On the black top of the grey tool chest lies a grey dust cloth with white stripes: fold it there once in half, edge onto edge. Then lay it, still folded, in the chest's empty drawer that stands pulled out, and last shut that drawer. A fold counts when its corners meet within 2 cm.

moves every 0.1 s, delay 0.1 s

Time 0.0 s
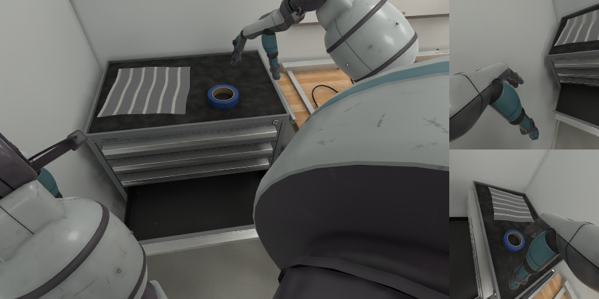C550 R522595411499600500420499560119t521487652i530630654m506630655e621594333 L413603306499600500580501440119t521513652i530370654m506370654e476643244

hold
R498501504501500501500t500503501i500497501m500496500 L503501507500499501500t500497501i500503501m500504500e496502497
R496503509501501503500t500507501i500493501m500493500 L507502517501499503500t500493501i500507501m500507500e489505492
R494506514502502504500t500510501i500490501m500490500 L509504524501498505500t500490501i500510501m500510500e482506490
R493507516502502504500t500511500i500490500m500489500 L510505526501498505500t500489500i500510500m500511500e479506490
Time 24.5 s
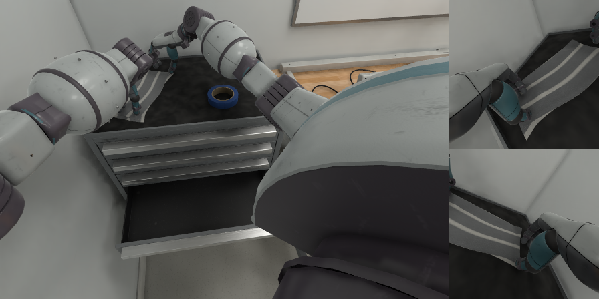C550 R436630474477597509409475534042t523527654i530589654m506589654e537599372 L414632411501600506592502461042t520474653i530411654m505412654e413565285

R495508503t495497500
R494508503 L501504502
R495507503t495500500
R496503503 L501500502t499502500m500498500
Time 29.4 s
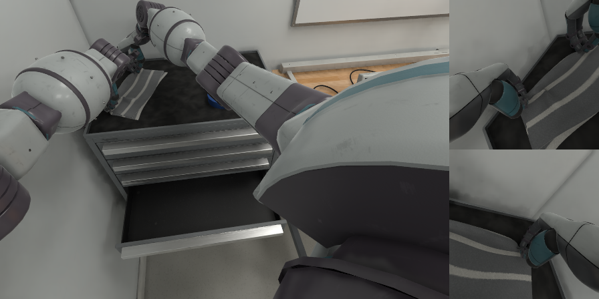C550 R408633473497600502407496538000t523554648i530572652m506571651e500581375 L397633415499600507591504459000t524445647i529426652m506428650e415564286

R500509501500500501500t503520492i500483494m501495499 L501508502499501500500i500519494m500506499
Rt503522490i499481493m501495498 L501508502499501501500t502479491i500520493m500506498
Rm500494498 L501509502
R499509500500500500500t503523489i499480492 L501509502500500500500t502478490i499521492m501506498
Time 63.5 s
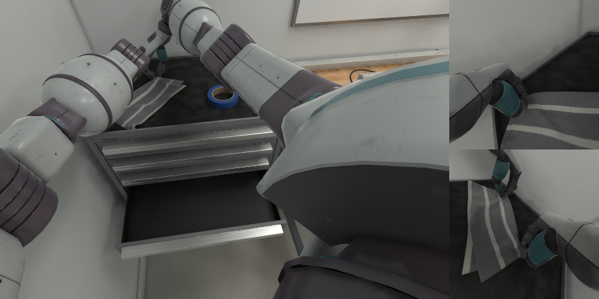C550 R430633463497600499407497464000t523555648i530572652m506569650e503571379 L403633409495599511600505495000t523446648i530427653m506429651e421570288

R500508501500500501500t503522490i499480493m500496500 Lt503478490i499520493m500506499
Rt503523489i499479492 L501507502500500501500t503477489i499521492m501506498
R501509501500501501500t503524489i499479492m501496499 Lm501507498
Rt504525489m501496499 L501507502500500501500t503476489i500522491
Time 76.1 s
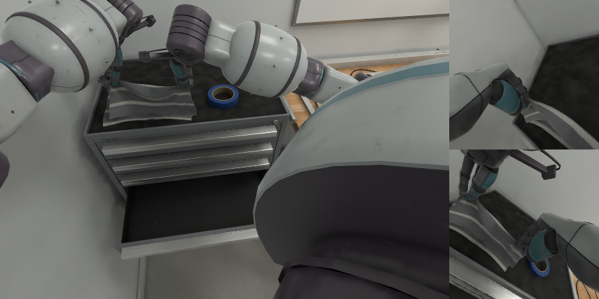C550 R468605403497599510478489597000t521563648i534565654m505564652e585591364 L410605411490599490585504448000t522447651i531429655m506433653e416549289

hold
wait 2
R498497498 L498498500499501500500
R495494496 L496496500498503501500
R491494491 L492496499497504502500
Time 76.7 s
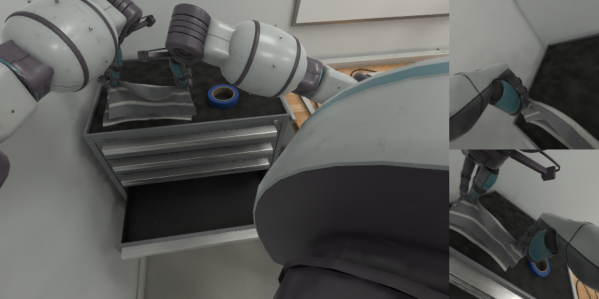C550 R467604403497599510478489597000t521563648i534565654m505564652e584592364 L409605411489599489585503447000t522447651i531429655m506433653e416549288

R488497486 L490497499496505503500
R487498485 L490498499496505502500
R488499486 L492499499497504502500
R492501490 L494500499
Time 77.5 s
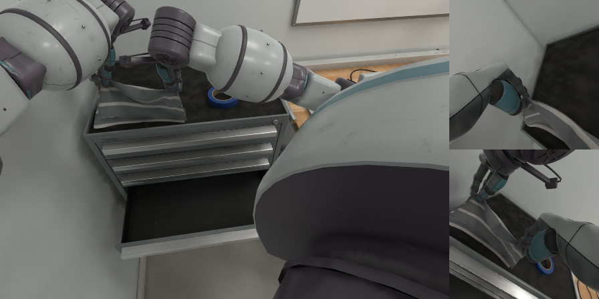C550 R461603396498599510478489597000t521563648i534565654m505564652e576596365 L404604410484597484579504439000t522447651i531429655m506433653e416548288

R500500500 L500500500
hold
hold
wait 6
R500503500 L499504499500499500500
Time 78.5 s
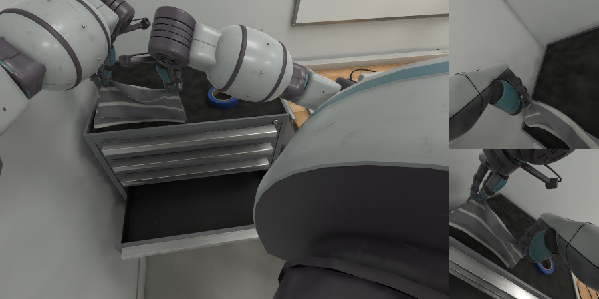C550 R461603396497599510478489597000t521563648i534565654m505564652e576596366 L404604410484597484579504439000t522447651i531429655m506433653e415548288

R499506501 L499508498
R499509503 L498513496500497500500
R499509505 L497514494500495500500
R499510506 L497516493499493500500
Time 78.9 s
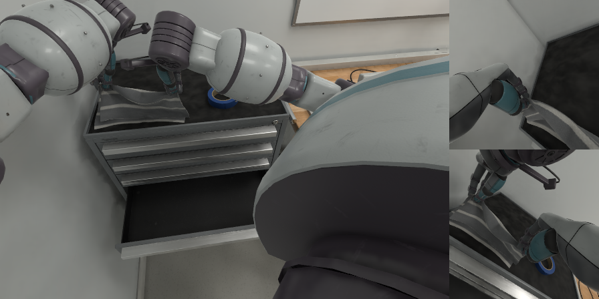C550 R461606397498599510478489597000t521563648i534565654m505564652e576596365 L403608409484597484581504442000t522447651i531429655m506433653e415549288

R499511508 L498515493500493500500
R499511509 L499512494500495500500
R500510509 L497510495500497500500
R500506505 Le501499501
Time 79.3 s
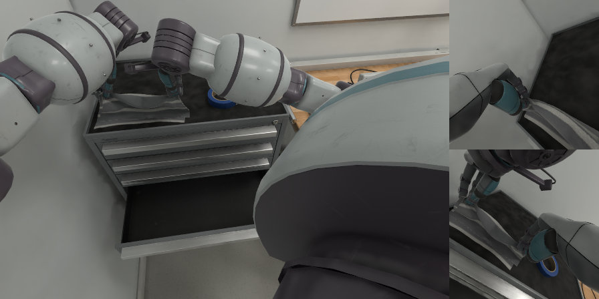C550 R460610400498599510478490597000t521563648i534565654m505564652e577597364 L402614406486597483586504449000t522447651i531429655m506433653e415553288

R500503502
Lt501488495i499512495m500504498
Lt501489496i499512496
Li499511496m500503498
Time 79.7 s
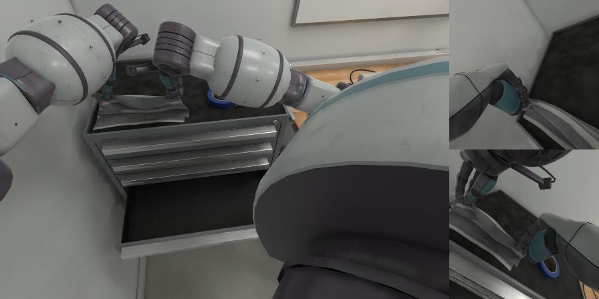C550 R460612401497599510478490597000t521563648i534565654m505564652e577598364 L402615406486597482586503450000t522447651i531429654m506433653e415553288

L500500501
hold
R500499501 Lm500503499
hold
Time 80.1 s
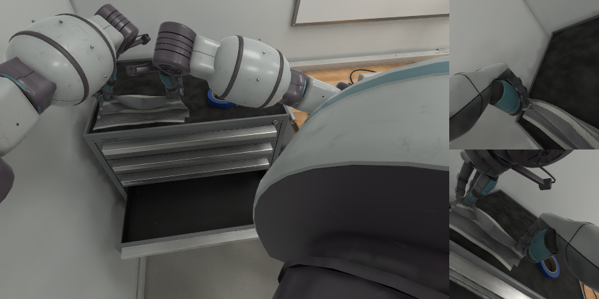C550 R460612401497599510478489597000t521563648i534565654m505564652e577598364 L402615406486597482586503450000t522447651i531429655m506433653e416553288

hold
hold
R499493499500499501500 L499496500
R498486497499498502500 L499491499
R497480494499496503500 L497487498499499501500
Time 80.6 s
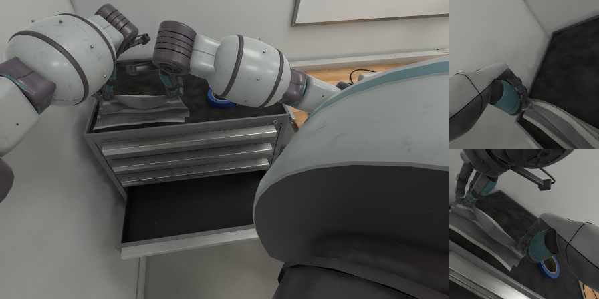C550 R460611401497599510477489597000t521563648i534565654m505564652e577597364 L402614406486597482586503450000t522447651i531429655m506433653e416553288

R496481490499495503500 L496487496498499501500
R496484488499495503500 L495489494498498501500
R495489488499495503500 L494492493497497501500
R496494490499496502500 L495496492497496501500
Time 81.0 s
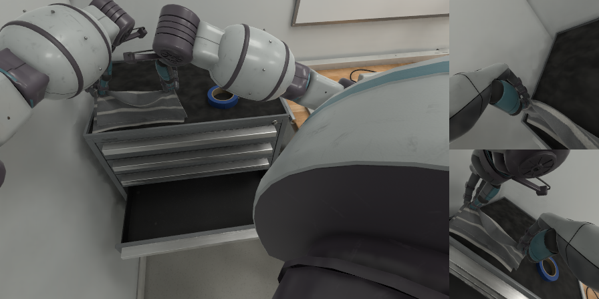C550 R458603397492599509472489595000t521563648i534565654m505564652e577596365 L400609404485597480587504451000t522447651i531429655m506433653e414550288

R497497493499497502500 L498498493498496501500
R498499496 L498500494499497501500
L499501496
hold
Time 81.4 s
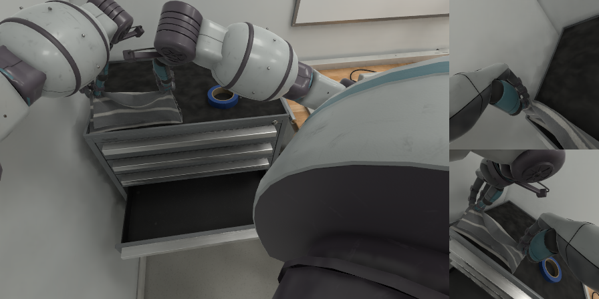C550 R457601394489599507468490594000t521563648i534565654m505564652e578596364 L399608401485596477589504455000t522447651i531429655m506433653e414550287

L500501500499500500500
R500500500
hold
hold
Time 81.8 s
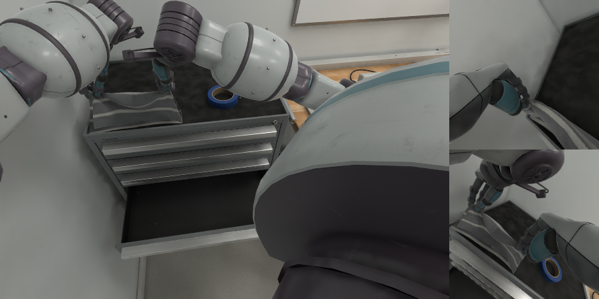C550 R457601394489599507468490594000t521563648i534565654m505564652e578596364 L399608401485596476590503456000t522447651i531429655m506433653e415550287

hold
R499497500500499500500 L499495499500499500500
R499494501500498501500 L499491499499499501500
R499494501500498501500e503494502 L499490496497498502500
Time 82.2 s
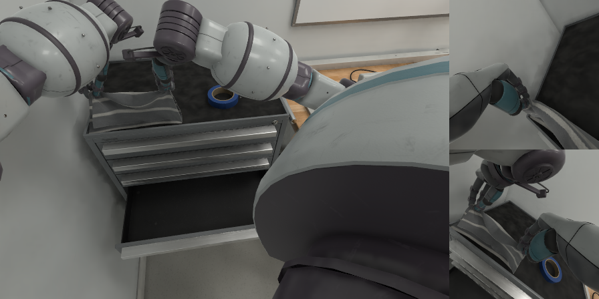C550 R456600394489599507467490594000t521563648i534565654m505564652e578596365 L398607401485596476590503456000t522447651i531429655m506433653e415550287

R499497500499498501500 L499493493496497502500
R499499500499497501500 L499496491496496502500
R498501500500497501500 L498499490496496501500
R499504501500499501500 L499503492497497501500
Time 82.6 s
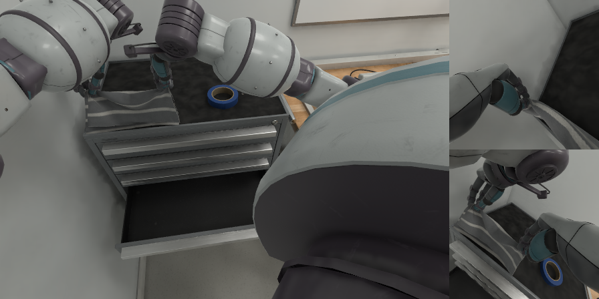C550 R456599394487599506464490593000t521563648i534565654m505564652e579595365 L398605397483594470592504460000t522447651i531429655m506433653e416548288

R500505501 L500505496
R500504501 L501505498
hold
hold
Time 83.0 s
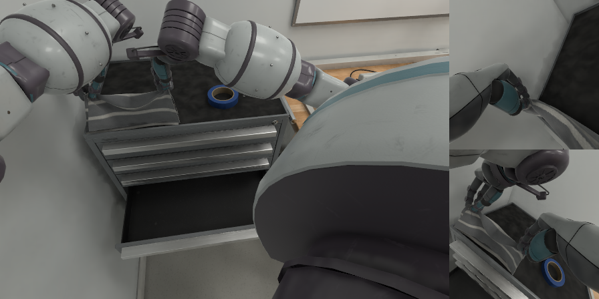C550 R455601394486599506463489592000t521563648i534565654m505564652e580595364 L398606396483593468592504462000t522447651i531429655m506433653e416549288

hold
L500500500
hold
R501501499
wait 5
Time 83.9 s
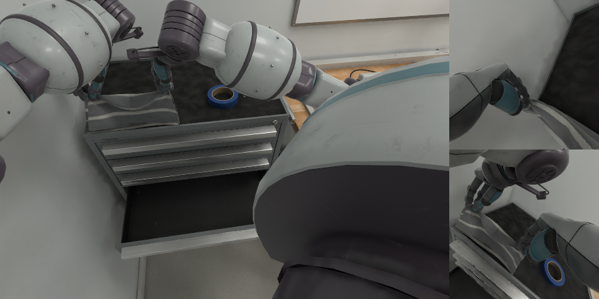C550 R456601394486599506463489592000t521563648i534565654m505564652e580595364 L398606396483593468592504462000t522447651i531429655m506433653e416549288

R500505501 L500504500
R500510502 L500508501
R499514503 L500512502501500500500e500503501
R499514504 L500513503502501499500e499503500
R499515504 L499514504502501499500e498506498
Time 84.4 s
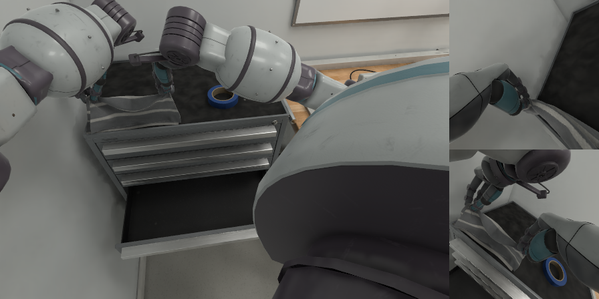C550 R456605395487599506463490593000t521563648i534565654m505564652e581596363 L398609396483593469592504462000t522447651i531429655m506433653e416550289

R500513503 L499512504503501499500e499507498
R500513502 L500513503503501499500
R500507503 L499507503502501499500
L500506502501501499500
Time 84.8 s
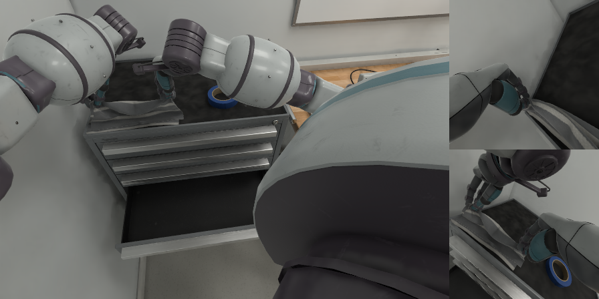C550 R455610396486599506463489592000t521563648i534565654m505564652e582598361 L398614398484595472592504461000t522447651i531429655m506433653e416552288

R500503500
hold
hold
L500500499
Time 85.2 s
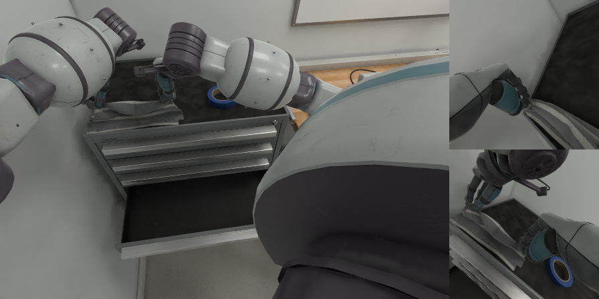C550 R455612397486599506464490593000t521563648i534565654m505564652e582598361 L397616398485595473592503460000t522447651i531429655m506433653e416553288

R500498500 L500499500
R500493500 L500494500499500500500
R500486499 L501488499499500501500
R500481497 L501483498498499501500
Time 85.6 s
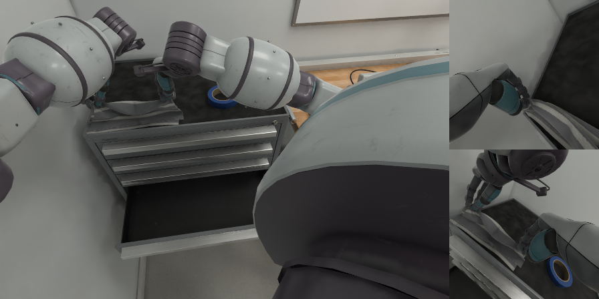C550 R455611397486599506464489593000t521563648i534565654m505564652e582598361 L398615398485595473592503460000t522447651i531429655m506433653e416553288

R501480496 L500482496497498501500
R501481494500499500500 L500481495496498501500
R501484493 L501484493496498502500
R501489491500499500500 L502490492497497502500
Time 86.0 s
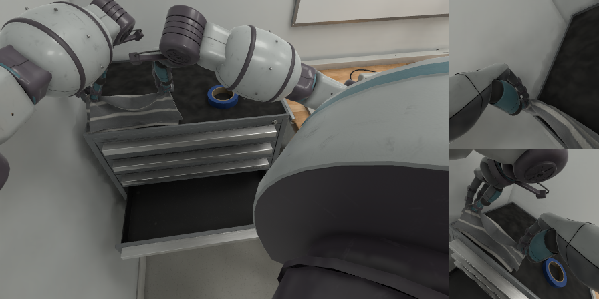C550 R456603395486599506463489592000t521563648i534565654m505564652e581596363 L398607397484594469592503462000t522447651i531429655m506433653e417549289

R502495491 L502496491497496501500
R502501492499499499500 L501501492497497501500
R501505494 L501504495
R500509498500499500500 L500508498499499500500
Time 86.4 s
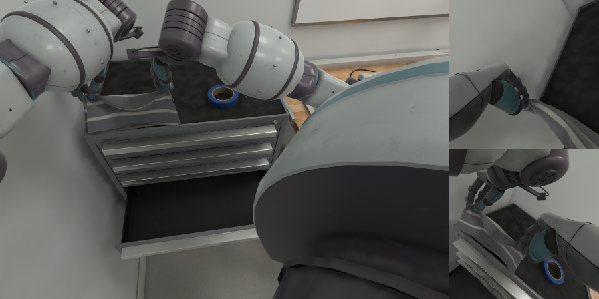C550 R456600391486599506462490592000t521563648i534565654m505564652e580595364 L398605393483592464594504466000t522447651i531429655m506433653e417548289

R500512501 L500510500
R500514503 L500511502501500499500
R500515504 L501513503502501499500
R499514504 L499514503503502499500e496505498
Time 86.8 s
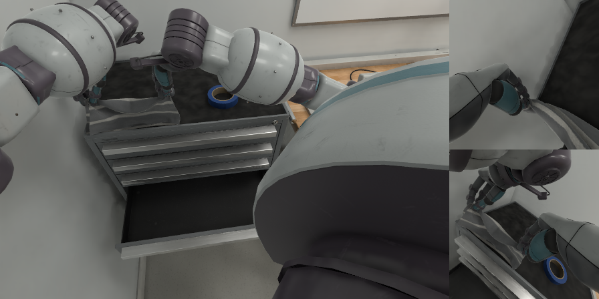C550 R456605391487599505461490592000t521563648i534565654m505564652e582597362 L399609393484592464594503466000t522447651i531429655m506433653e417550289

R499514504 L499514504e498504497
R499512503 L499511504502501500500t502488495i499512495m500504498
R500510503 L500509503502501499500t501489496i499511496m500503498
L500504502
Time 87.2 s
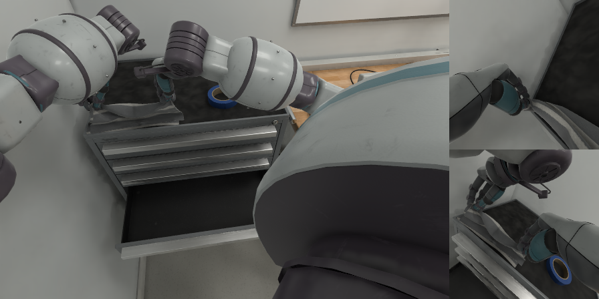C550 R456610393487599505461490592000t521563648i534565654m505564652e583598361 L399615394484593467593503465000t522447651i531429654m506433653e417552289

hold
hold
hold
hold
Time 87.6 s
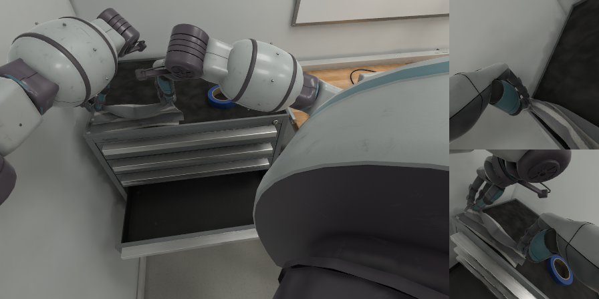C550 R456611393486599505461490592000t521563648i534565654m505564652e584599360 L398616395485594469593503464000t522447651i530429654m506433653e416553288

hold
R500502504499498501500 L499505503502503500500
R499503510499496503500e510494498 L499510507504505499500
R499505518498494504500 L498515511505507498500t502488496i499512496m501504499
R499506524498493504500 L498515515505509497500t502490496i499511496m500503499
